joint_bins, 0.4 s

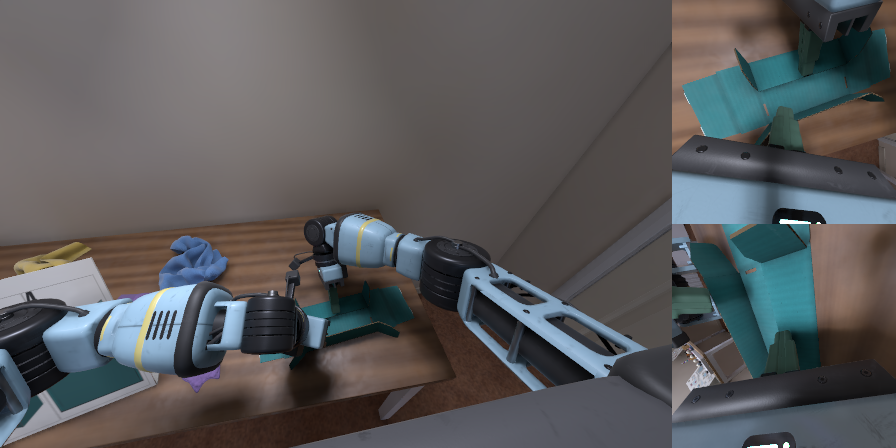R joints 88 3 -87 48 96 -105 -50, 452 -59 24, -62 -6 -79, 78 9 -62, 0. L joints 88 25 -94 122 45 -78 77, 387 4 73, 31 -25 -92, -41 -90 11, 0. Torso joints 447. Base. Camera 172 -14 587, 72 -12 -68, -17 -99 0

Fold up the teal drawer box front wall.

128 128 128 129 128 128 129 0 102 141 136 110 115 167 155 0 128 128 128 128
